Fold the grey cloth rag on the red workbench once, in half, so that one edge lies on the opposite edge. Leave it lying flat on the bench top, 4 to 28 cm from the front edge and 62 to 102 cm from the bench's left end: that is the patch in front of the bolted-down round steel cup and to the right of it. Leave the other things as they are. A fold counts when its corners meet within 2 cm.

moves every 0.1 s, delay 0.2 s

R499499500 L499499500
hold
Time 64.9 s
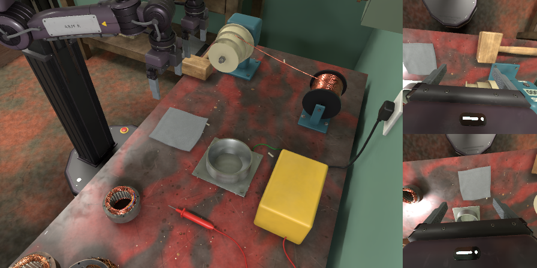C549 R474633416500600500546500589110e384587418 L492644482500600500545500589110e413587526

Re501500505
hold
Re502500507
hold
Re505499507
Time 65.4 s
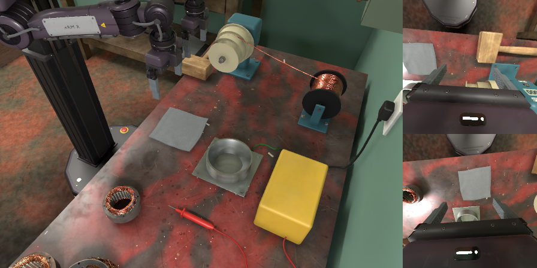C549 R474633416500600500545500589110e384587421 L493644482500600500545500589110e413587526

Re507498509
hold
Re508498506
R499500500500500500460
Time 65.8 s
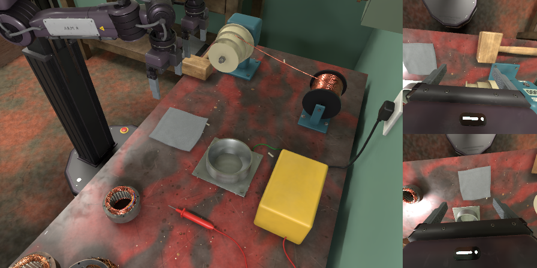C549 R474633416500600500546500589110e385587423 L493644482500600500545500589110e413587526

R499502501500500500460e507498502
R500505502500500500460
R501510505500499500460
R502515507500499500460
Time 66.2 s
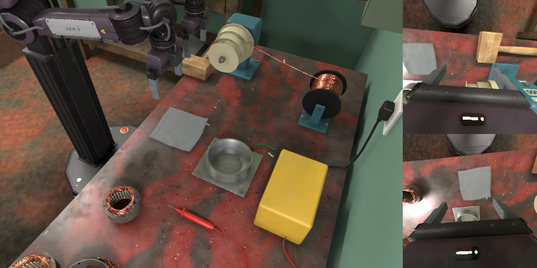C549 R474634417500600500546500589097e387586424 L493644482500600500545500589110e413587526

R503519508500500500462
R504522508
R505525509500499499500
R505527511
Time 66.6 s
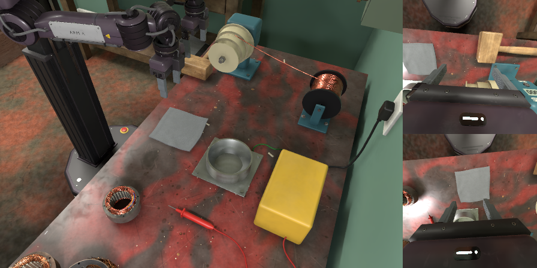C549 R475640419499600500545501589056e388586421 L493644482500600500545500589110e413587526

R507529513501499500500
R507530513
R507530514500499499500
R506531514500499499500
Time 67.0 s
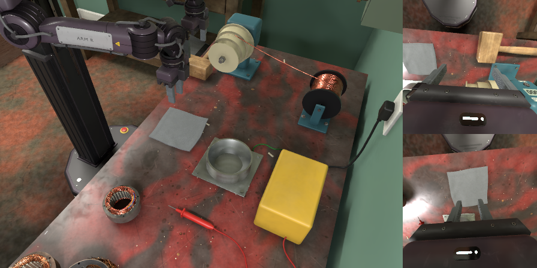C549 R479654425499600500544500590038e393584415 L492644482500600500545500589110e413587526

R505531513
R505529512500499499500
R505526511
R504524510501499499500
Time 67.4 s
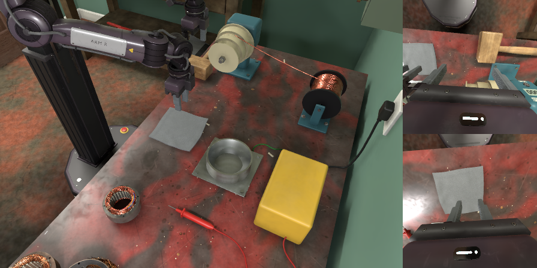C549 R482669431499600500543500590038e401582415 L493644482500600500545500589110e413587526

R503519508
R501509504500499500500e514493502
Re508496499
hold
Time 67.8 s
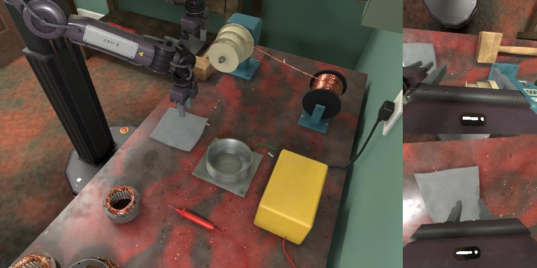C549 R484679435500600500542500591038e409578417 L493644482500600500545500589110e413587526

R498499500
hold
hold
hold
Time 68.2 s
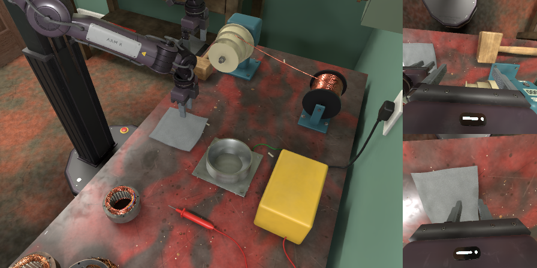C549 R484679435500600500541500591038e409578417 L493644482500600500545500589110e413587526

R498499500
R497498500
hold
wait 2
L499499500
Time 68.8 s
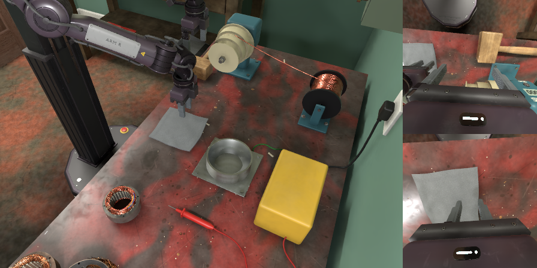C549 R483678435500600500541500591038e408578417 L493644482500600500545500589110e413587526

Re499506499 Le502505500
Re496512498 Le502510500
Re496513498 Le502511500
L498499500
hold
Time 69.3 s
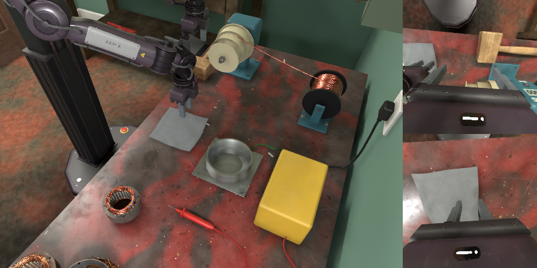C549 R484678435500600500541500591038e406583416 L493644482500600500545500589110e413590526

hold
hold
hold
L499500500
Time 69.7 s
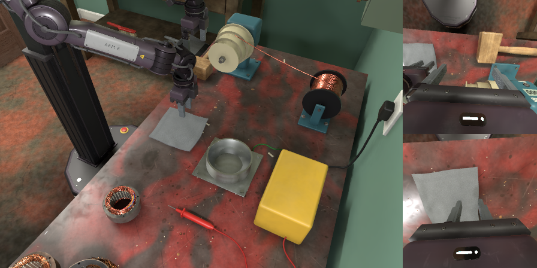C549 R483678435500600500541500591038e406583416 L492644482500600500545500589110e413590527

R499498500e498506499 L499504500e502506499
Re496513498 L499509500e502511499
Re494517498 L499512499e502515499
Re494518499 L499514499e502516499
Re495519500 L499515500e502517499
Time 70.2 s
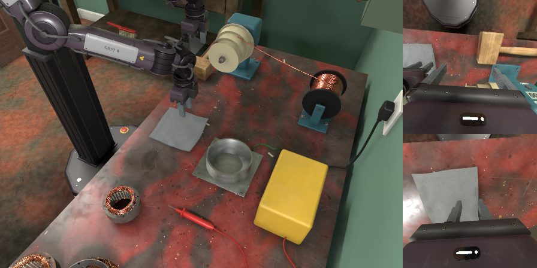C549 R484678435500600500541500591038e404588415 L492648482500600500545500589110e413594526

R499500499e496517501 L499514500e502516499
Re498514501 L499511500e502513499
L499507500e501508499
Le501503499
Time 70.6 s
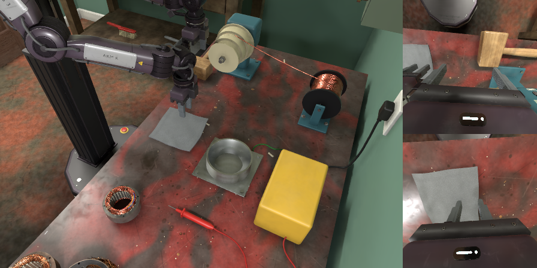C549 R484678435500600500541500591038e401596415 L493655482500600500545500589110e414601526

hold
hold
R499501501
R500503501
R500505501 L499500500
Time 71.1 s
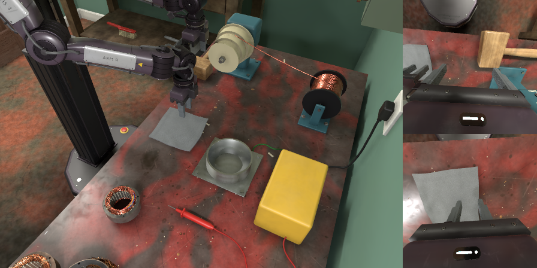C549 R483678434500600500541500591038e401597415 L493655482500600500545500589110e413602526

R499505501
R499505501
R500505501
R499505501
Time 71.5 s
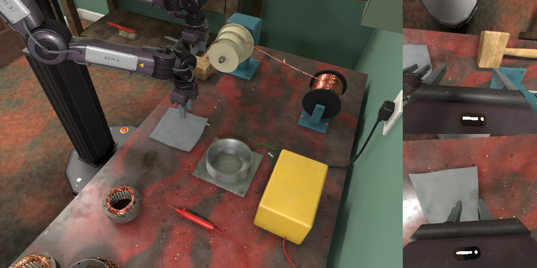C549 R484681435500600500541500591038e402596415 L493656482500600500545500589110e413602526

R499504500
R499504500
R500503500
R500503500
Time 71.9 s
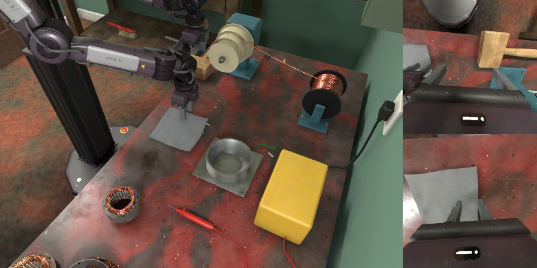C549 R484683435500600500541500591038e404595415 L493656482500600500545500589110e413602526

hold
R498502500
R498502499
R498502499
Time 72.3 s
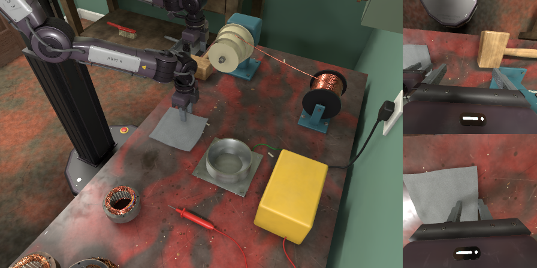C549 R484684435500600500541500591038e404595416 L493656482500600500545500589110e413602526

hold
R499501500
R499502500
R499502500
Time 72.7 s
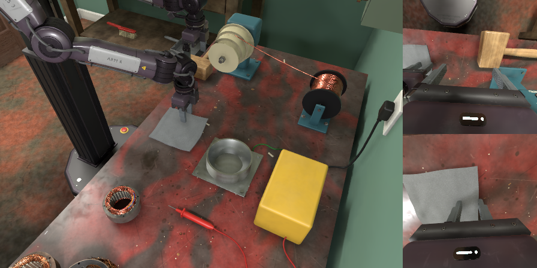C549 R484685435500600500541500591038e405595416 L493656482500600500545500589110e413602526

R499499500
hold
hold
hold
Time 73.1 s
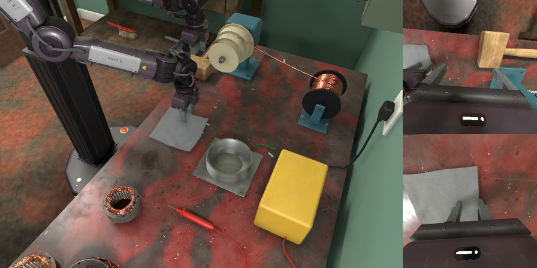C549 R484685435500600500541500591038e405595416 L493656482500600500545500589110e414602526

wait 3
R498501499
R498502499
hold
R498502500
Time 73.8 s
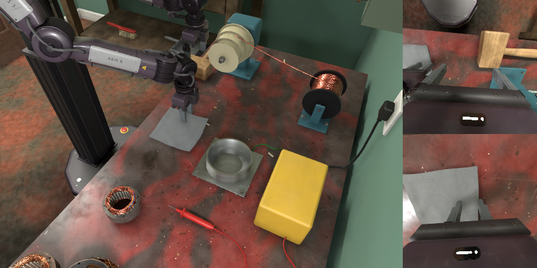C549 R484685435500600500541500591038e405595416 L493656482500600500545500589110e413602526

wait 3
R498502499500500500490
hold
R497502498
R497502497
R497502497
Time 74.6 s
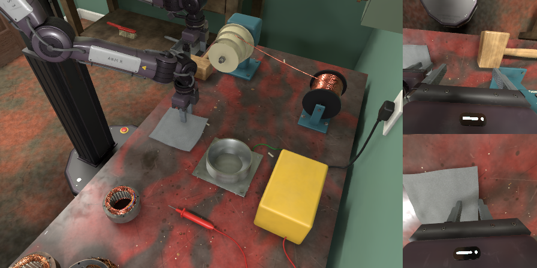C549 R484686435500600500541500591036e405595415 L493656482500600500545500589110e414602526

hold
hold
R497502498500500500492
hold
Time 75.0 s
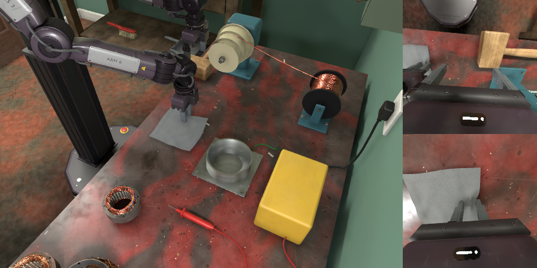C549 R484686435500600500541500591028e404595415 L493656482500600500545500589110e414602526

R497502498
hold
R497502497
R497502497
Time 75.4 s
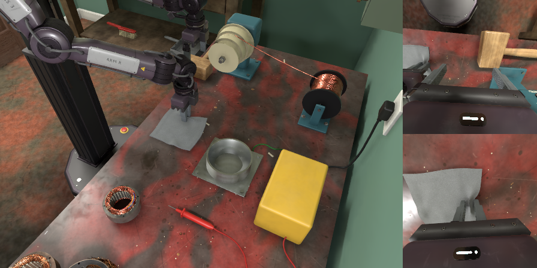C549 R484686434500600500541500591020e404595415 L493656482500600500545500589110e414602526

hold
R497502498
hold
R497502498499501500491
hold
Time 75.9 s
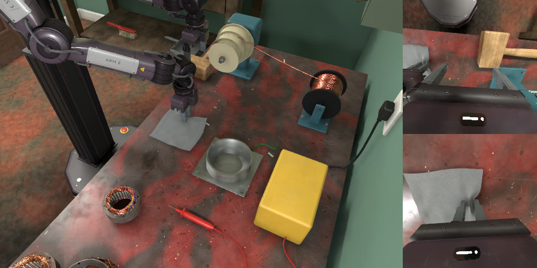C549 R483686434500600500541500591020e404595415 L493656482500600500545500589110e414602526

R497502497500500500500
R497502496
R497503497
R497503497
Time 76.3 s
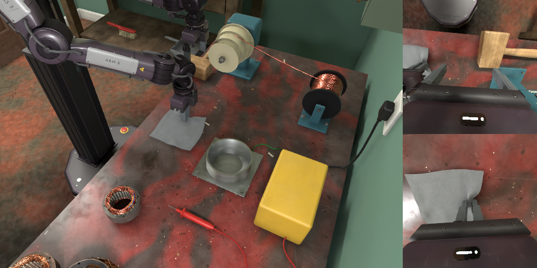C549 R483686433501600500541500591011e403596414 L493656482500600500546500589110e414602526

hold
hold
R497502497500500501494
R497502497500500501494
R497502497500501500494
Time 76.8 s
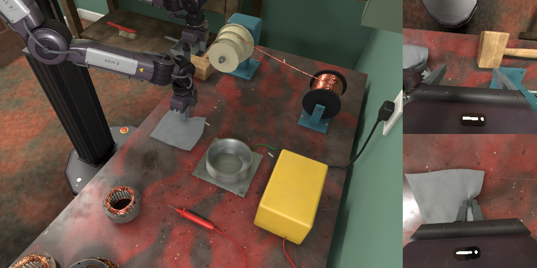C549 R483686433500600500541500591011e403596414 L493656482500600500545500589110e414602526

R496502496
hold
hold
hold
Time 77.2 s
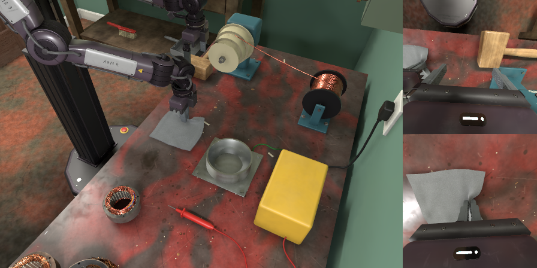C549 R483686432501600500542500591005e402596414 L493656482500600500545500589110e414602526

hold
R498501498500500500490
hold
hold
hold
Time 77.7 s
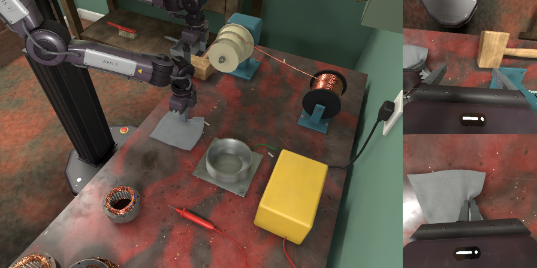C549 R482686432501600500541500591004e402596414 L493656482500600500545500589110e414602526

R499499499
R499498499499500501500
R499495499
R499491498
R497488497
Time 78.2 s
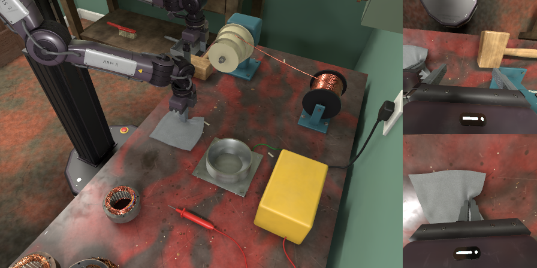C549 R482685431500600499541501591004e402596414 L493656482500600500545500589110e414602526

R496487496
R496487495
R497487495
R497488494
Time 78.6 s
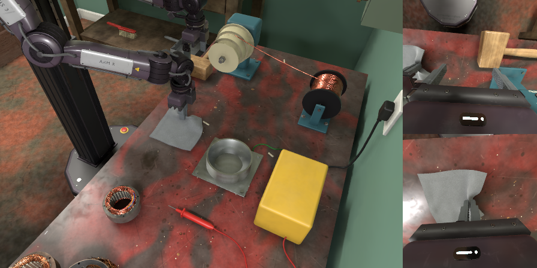C549 R481679430500600499541501591004e399597413 L492656482500600500545500589110e413602526

R497488493
R497489493
R496491494
R497495496
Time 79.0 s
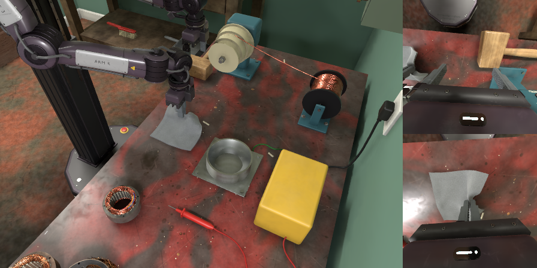C549 R480674427500600499541501591004e396598413 L493656482500600500545500589110e413602526

hold
hold
hold
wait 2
R499498499504500498500
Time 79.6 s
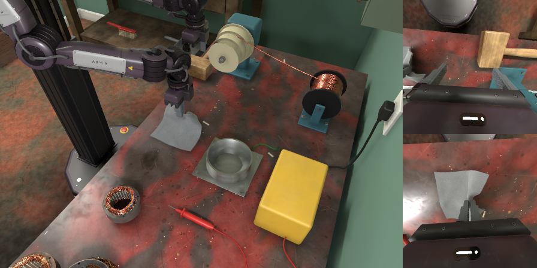C549 R480673426500600499541501591004e395599413 L493656482500600500545500589110e413602526

R499498498509500496500
R498497497512500495500
R498496497514500494500
R498496496515500493500
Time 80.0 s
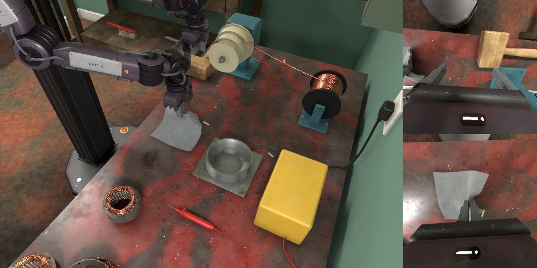C549 R480673425503600508541491591004e393599414 L493656482500600500545500589110e413602526

R498497495516500493500
R497497494517501493500
R496498494517501492500e506498503
R497499494516500492500
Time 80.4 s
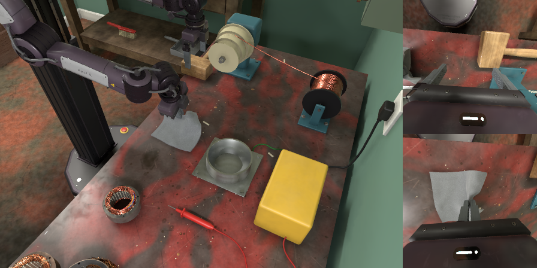C549 R479671423515593534539463584004e391600421 L493656482500600500545500589110e413602526

R497499493516500493500
R497499494517500493500
R497499494517500492500
R497499494515500493500
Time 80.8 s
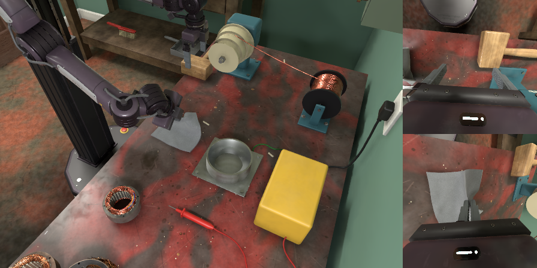C549 R478671420525579556533439572004e395599418 L493656482500600500545500589110e413602526

R497500495514500494500
R497500495513500494500
R497500495511500495500
R498500497506500497500
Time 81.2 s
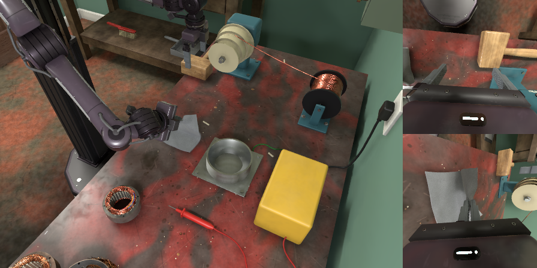C549 R477671417532562572526421556004e400596407 L493656482500600500545500589110e413602526

hold
hold
R498499502
hold
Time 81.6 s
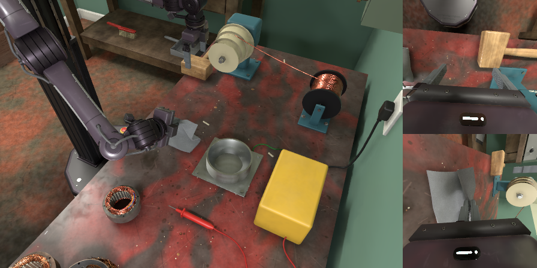C549 R477671416534557575524418552004e401594403 L492656482500600500545500589110e413602526

hold
hold
hold
hold
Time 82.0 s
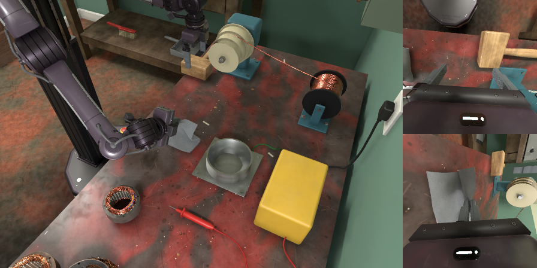C549 R477671417534557575524418552004e401595403 L493656482500600500545500589110e413602526

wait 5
R498500498501500499500
R498501496502500499500
R498502494502500499500
R498502493503501498500
R498504492503501498500
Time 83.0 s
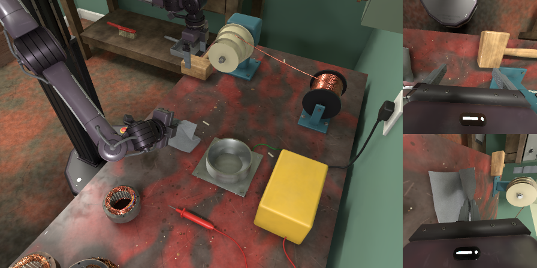C549 R477672416534556576523417550004e403593400 L492656482500600500545500589110e413602526

R498505493503501499500e508489481
R498506494502501499500
R498506497502501499500
R498504499501501499500
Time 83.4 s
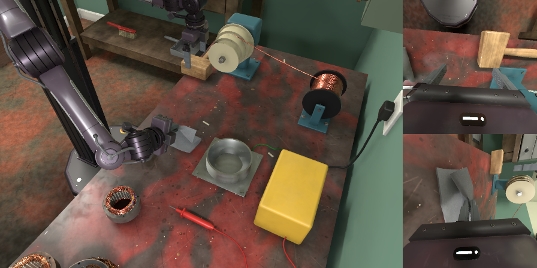C549 R476675412536551578522414546004e405589392 L493656482500600500545500589110e413602526

R498503500
R499502500500501500500e499502502
hold
hold
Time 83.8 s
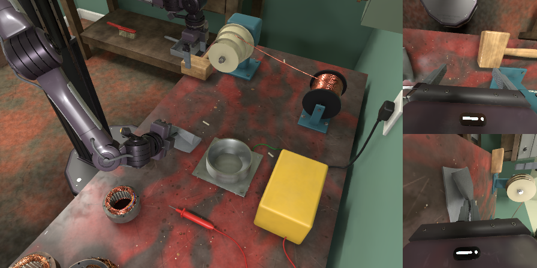C549 R476677411538550578522413545004e405587389 L492656482500600500545500589110e413602526

hold
hold
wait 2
R499497502
hold
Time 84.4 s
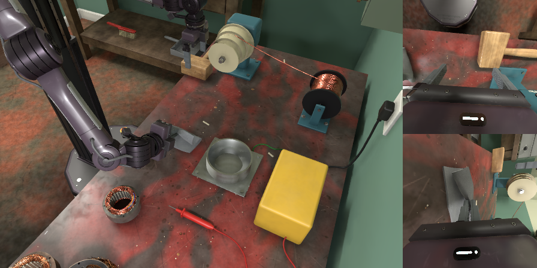C549 R476677411538550578522413545004e405588390 L492656482500600500545500589110e413602526

hold
R498498501
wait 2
R499498502
R500498503e500502506
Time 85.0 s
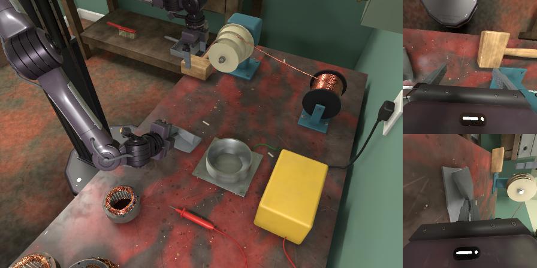C549 R476677411538550578522413545004e405588390 L492656482500600500545500589110e413602526

R500499505e499503508
R500499506501500499500e500503505
R501499506e501502504
R501499506501500499500e501501505
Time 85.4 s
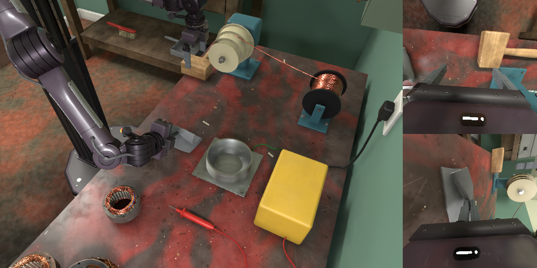C549 R477677412538549578522413544004e405589393 L492656482500600500545500589110e413602526

R501499506e501502506
R501499505e501502506
R499499503
hold
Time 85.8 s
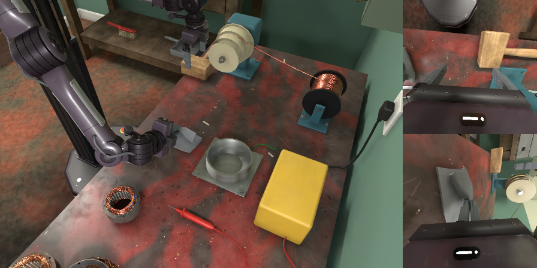C549 R478677414538548579521412544004e405590395 L492656482500600500545500589110e413602526

R499499501
hold
R499498501
hold
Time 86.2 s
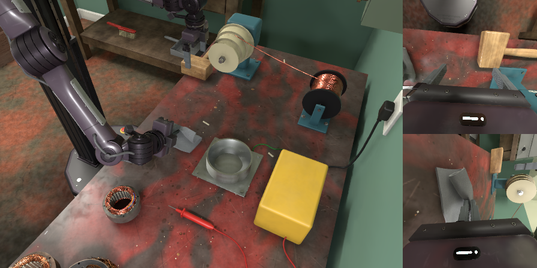C549 R478678415539548579521412544004e405590396 L492656482500600500545500589110e413602526

hold
R499497501500500500530
Re500502504
R499497501
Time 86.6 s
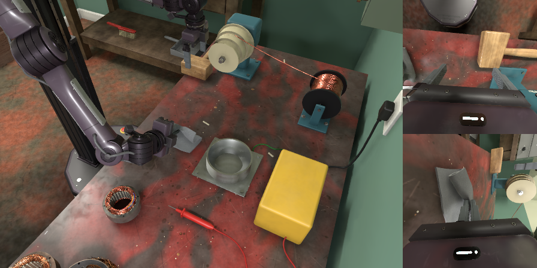C549 R478677415539549578521413544004e405590396 L492656482500600500545500589110e413602526

R499496501e500502505
Re501501504
hold
hold
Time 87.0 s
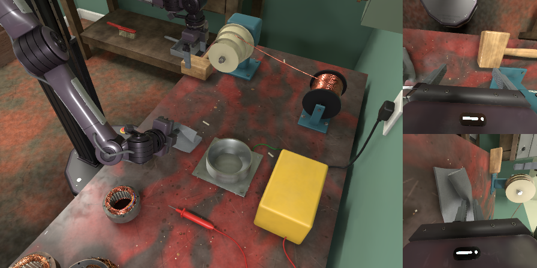C549 R478676415538549578521413544028e405592399 L492656482500600500545500589110e413602526

hold
hold
R499499501
hold
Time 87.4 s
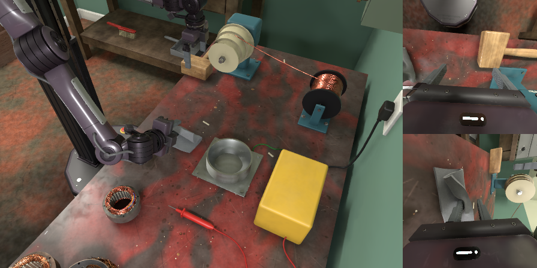C549 R478677415538548579521413544034e405592399 L493656482500600500545500589110e413602526

hold
hold
hold
R498497499
R497496497
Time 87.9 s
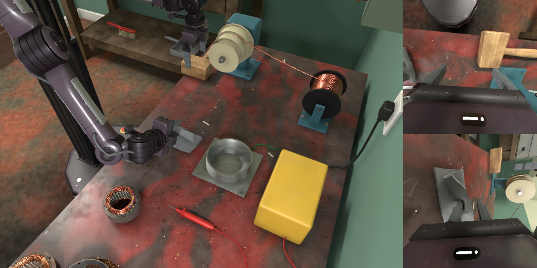C549 R478677415539548579521413544034e405592399 L492656482500600500545500589110e413602526

R496496496
R495495495
R495493493
R494492491
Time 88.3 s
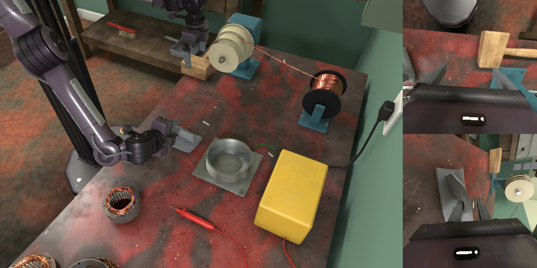C549 R476675413539549578521413544034e404592398 L492656482500600500545500589110e413602526

R493492490
R493492489
R494492489
R494492490
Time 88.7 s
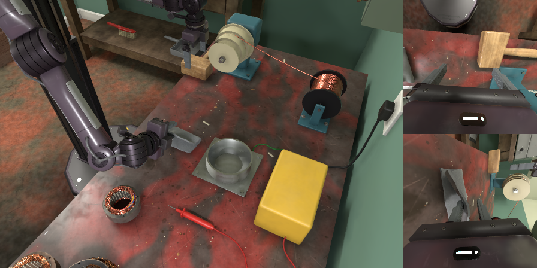C549 R474672408539549578521413544034e403592397 L492656482500600500545500589110e413602526

R494493490
R494493491
R495493494
R497495495
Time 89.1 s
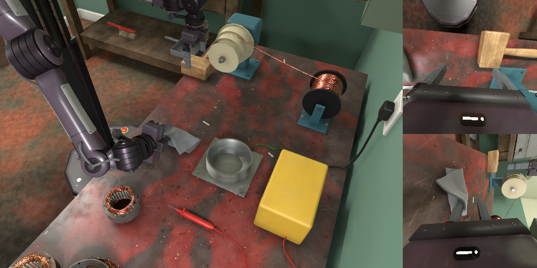C549 R472669403539549578521413544034e402591394 L492656482500600500545500589110e413602526

R498497498
hold
hold
hold
